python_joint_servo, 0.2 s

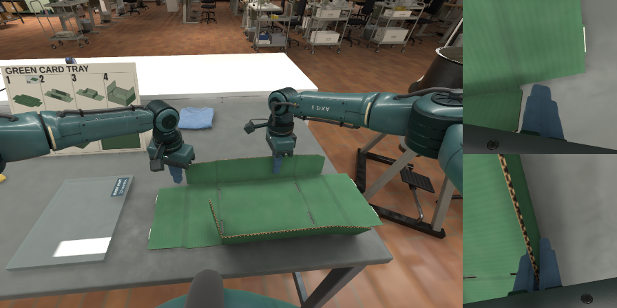R joints 90 26 -107 64 -77 83 -54, 543 -187 39, -17 0 -98, 98 1 -17, 2. L joints 89 22 -104 75 93 -75 29, 535 107 35, 0 0 -100, 40 92 0, 0. Torso joints 373. Base. Head -6 41. Camera 113 -8 489, 75 -7 -66, -10 -100 0
right.servo_j([1.564, 0.454, -1.862, 1.124, -1.338, 1.442, -0.945])
right.gripper.move(0.002)
left.servo_j([1.552, 0.385, -1.821, 1.312, 1.625, -1.317, 0.509])
left.gripper.move(0.000)
torso.move(0.373)
base.move(0.000, 0.000, 0.000)
head.move(-0.099, 0.721)

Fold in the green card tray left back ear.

right.servo_j([1.562, 0.454, -1.866, 1.127, -1.344, 1.436, -0.939])
right.gripper.move(0.000)
left.servo_j([1.531, 0.305, -1.799, 1.126, 1.645, -1.338, 0.553])
